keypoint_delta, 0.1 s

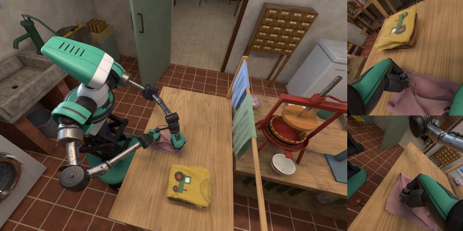R -101 905 546, 2 100 7, 25 -7 97, 0, tips 15 37 126, 22 51 126, 4 50 127, -13 47 122, -28 49 110. L 46 899 495, -9 98 15, -52 -18 84, 0, tips 13 -36 126, 19 -51 126, 3 -48 126, -13 -47 122, -28 -49 109. Base. Camera 1732, 4 76 64, 100 -5 0

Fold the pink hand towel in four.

R492500485504498523504495523t502523491i498488495m500492496r500501500l500500500 L503500497501498505500499504t504476491i501513495m501506497r500500500l500500500 B500500500
